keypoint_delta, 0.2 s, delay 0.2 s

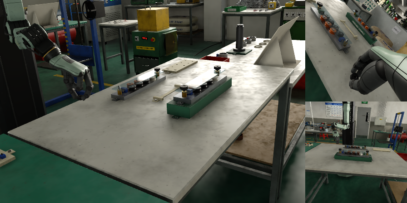R -301 386 1083, 0 100 0, 98 0 -18, 19, tips 20 36 148, 31 74 150, 8 74 150, -13 51 68. Base. Camera 435, -2 37 93, 100 6 0

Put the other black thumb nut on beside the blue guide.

R508494503514501496486501506t501514496i499494498m500493497r500499500 B500500500
